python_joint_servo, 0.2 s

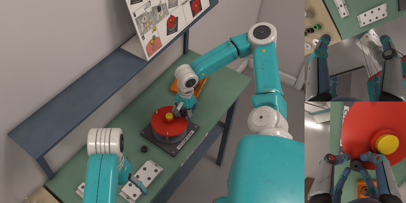R joints 60 104 -70 126 -85 71 -87, 324 -440 96, -1 0 -100, 55 -83 0, 34, tips 0 -24 123, 24 0 123, 0 23 123, -24 0 123. L joints 115 32 -74 81 -64 97 -15, 419 17 322, 0 0 -100, 0 -100 0, 126, tips 0 73 123, 73 0 123, 0 -73 123, -73 0 123. Torso joints 458. Camera 197 328 1100, 21 -61 -77, -96 -27 -5
right.servo_j([1.041, 1.809, -1.224, 2.201, -1.475, 1.245, -1.513])
right.gripper.move(0.034)
right.move_thumb(0.000, -0.024, 0.123)
right.move_index(0.024, 0.000, 0.123)
right.move_middle(0.000, 0.023, 0.123)
right.move_ring(-0.024, 0.000, 0.123)
left.servo_j([2.015, 0.566, -1.299, 1.415, -1.109, 1.699, -0.255])
left.gripper.move(0.126)
left.move_thumb(0.000, 0.073, 0.123)
left.move_index(0.073, 0.000, 0.123)
left.move_middle(0.000, -0.073, 0.123)
left.move_ring(-0.073, 0.000, 0.123)
torso.move(0.458)

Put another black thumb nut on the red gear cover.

right.servo_j([1.020, 1.812, -1.204, 2.201, -1.472, 1.238, -1.979])
